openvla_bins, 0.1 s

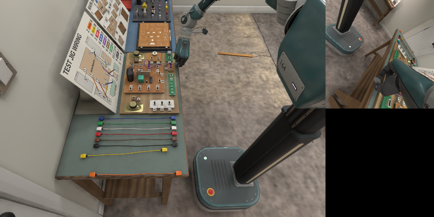R 97 -254 1092, -24 48 84, 2 87 -49, 6, tips 15 32 125, 15 61 126, 6 45 65, -10 42 58, -22 41 52. Base. Camera 1550, 1 -57 -82

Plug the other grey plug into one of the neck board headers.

130 129 129 128 128 128 0 128 128 128 128 128 128 128 128 128 128 128 128 128 128 128 128 128 128
